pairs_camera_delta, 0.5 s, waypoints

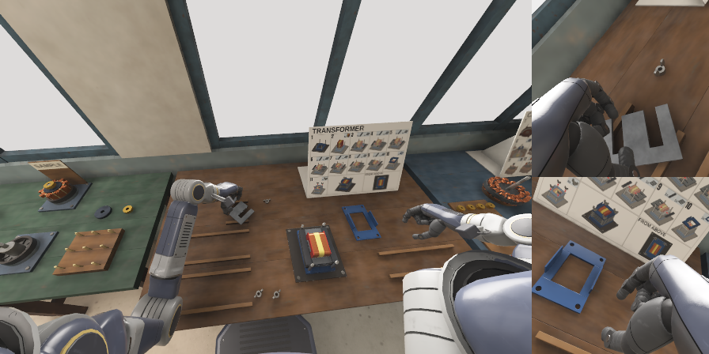R 467 162 569, -19 65 74, -9 -76 64, 24, tips 15 20 124, 15 74 125, 6 44 74, -10 41 66, -21 39 59. L -120 109 687, 13 70 71, -43 68 -59, 23, tips 17 -20 107, 17 -73 108, 6 -44 74, -10 -40 66, -21 -39 60. Base. Camera 1455, 0 -65 -76

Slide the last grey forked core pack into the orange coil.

R: position x=+0 y=+0 z=+0 grip=-1 thumb thumb_x=+1 thumb_y=+0 thumb_z=+0 index index_x=+0 index_y=+0 index_z=+0 middle middle_x=+0 middle_y=+0 middle_z=+0 ring ring_x=+0 ring_y=+0 ring_z=+0 little little_x=+0 little_y=+0 little_z=+0 | L: position x=+1 y=+1 z=+3 rotation rx=+0.6 ry=-20.8 rz=-25.2 grip=+1 thumb thumb_x=+0 thumb_y=+1 thumb_z=+0 index index_x=+0 index_y=+1 index_z=+0 middle middle_x=+0 middle_y=+0 middle_z=+0 ring ring_x=+0 ring_y=+0 ring_z=-1 little little_x=+0 little_y=+0 little_z=-1
